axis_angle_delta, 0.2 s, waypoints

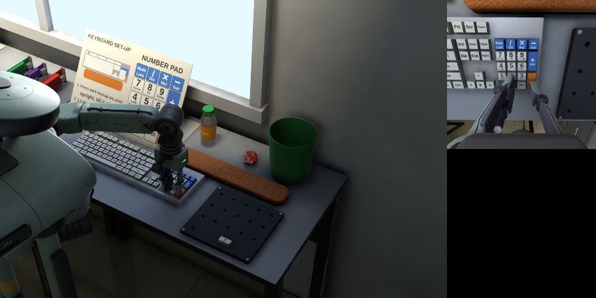R 609 29 846, 0 0 -100, 18 -98 0, 27. Base. Camera -333 -977 2169, 57 50 -65, 66 -75 1

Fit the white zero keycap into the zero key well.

position: -0.1 0.2 0.4; rotation: 1.00 0.09 0.00 1.5
